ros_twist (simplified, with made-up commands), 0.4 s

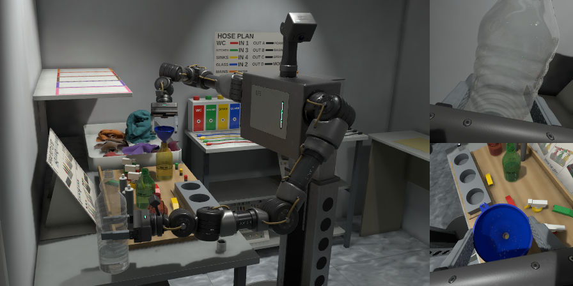R 382 -372 238, 28 58 -77, 90 -43 0, 83. L 801 141 128, 94 -35 0, -35 -94 -1, 78. Base. Camera 1110 1188 695, -51 -81 -29, -85 53 2

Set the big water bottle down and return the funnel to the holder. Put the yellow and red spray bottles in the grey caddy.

right_twist: {linear: {x: 0.000, y: 0.000, z: 0.000}, angular: {x: 0.00, y: 0.00, z: 0.00}}
right_gripper: {position: 0.081}
left_twist: {linear: {x: 0.001, y: 0.000, z: -0.005}, angular: {x: -0.02, y: 0.01, z: 0.00}}
left_gripper: {position: 0.071}
cmd_vel: {linear: {x: 0.000, y: 0.000}, angular: {z: 0.000}}
